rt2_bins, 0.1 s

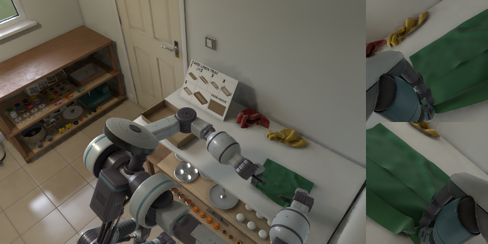R 672 -602 822, -2 -1 -100, 98 21 -2, 0, tips 23 50 151, 30 70 153, 6 71 153. L 630 -370 858, -3 -1 -100, -99 -16 3, 0, tips 22 -52 151, 30 -69 154, 6 -66 153. Base. Camera -260 -816 2293, 47 53 -71, 71 -70 -6

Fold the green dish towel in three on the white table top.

0 130 128 132 128 128 128 255 128 128 128 128 128 128 128 128 128 128 128 128 128 128 128 255 128 128 128 128 128 128 128 128 128 128 128 128
